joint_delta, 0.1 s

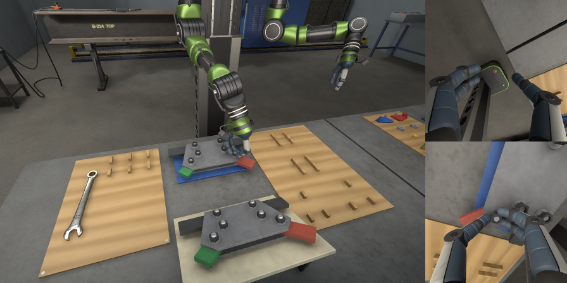R joints -7 9 73 17 -47 153, 566 -139 55, -4 -1 -100, -89 -45 4, 11, tips 0 -17 145, 12 11 145, -12 13 146. L joints 52 -6 108 40 -97 101, 349 452 164, -1 0 -100, 83 -56 0, 55, tips 0 37 146, 12 -35 146, -12 -36 146. Torso joints 843. Base. Camera 1048 -387 537, -73 24 -63, 29 96 4

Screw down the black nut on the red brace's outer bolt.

R526521477644400214504t500498499i500503500m500503500 L500500500500500500501i500500500m500500500 B500500500
